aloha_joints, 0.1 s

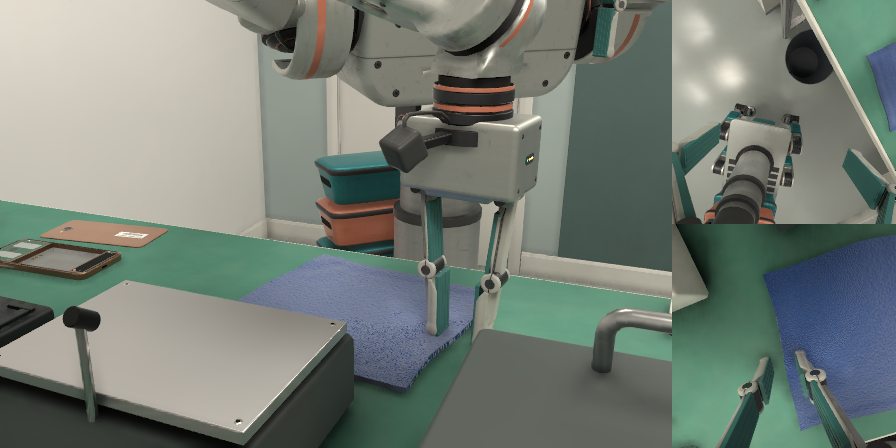R joints -57 143 53 86 -93 85 67, 633 -316 21, 0 -1 -100, -81 -59 0, 29. L joints 126 1 -86 92 -99 114 -125, 412 -71 214, 0 0 -100, 0 -100 0, 144. Torso joints 217. Camera 1104 -610 292, -89 34 -32, 36 93 -1
[2.198, 0.018, -1.502, 1.602, -1.736, 1.989, -2.182, 1.00, -1.001, 2.488, 0.919, 1.494, -1.615, 1.480, 1.174, 0.20, 0.217]

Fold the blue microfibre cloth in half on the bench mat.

[2.203, 0.018, -1.502, 1.599, -1.735, 1.992, -2.186, 1.00, -1.001, 2.472, 0.920, 1.508, -1.615, 1.464, 1.181, 0.10, 0.216]
